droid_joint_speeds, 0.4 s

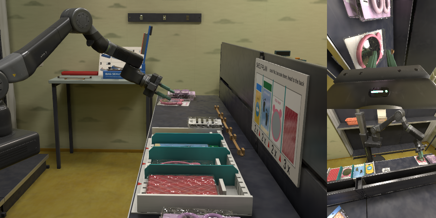R joints 21 66 46 107 -48 6, 744 -412 37, 25 -86 -45, 13 -44 89, 27. Torso joints 479. Base. Camera -819 -1061 342, 89 39 -22, 40 -92 0

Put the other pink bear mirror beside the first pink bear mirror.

[-0.05, -0.05, 0.11, -0.05, -0.02, 0.10, 0.76, 0.000, 0.000, 0.000, 0.000]
